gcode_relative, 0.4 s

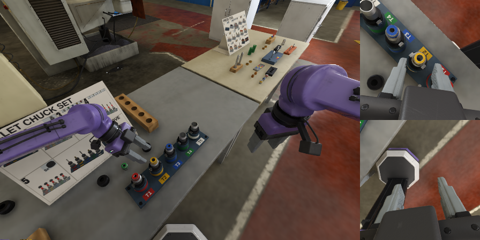R 355 -248 1103, 1 0 -100, 19 -98 0, 59. L 375 128 1015, -9 -60 -80, -99 12 2, 45. Base. Head 0 49. Camera 128 0 1474, 66 0 -75, 0 -100 0

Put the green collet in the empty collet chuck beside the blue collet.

T2 G91 G1 X4.0 Y34.1 Z-8.1 A11.1 B2.0 C8.1 S44.8
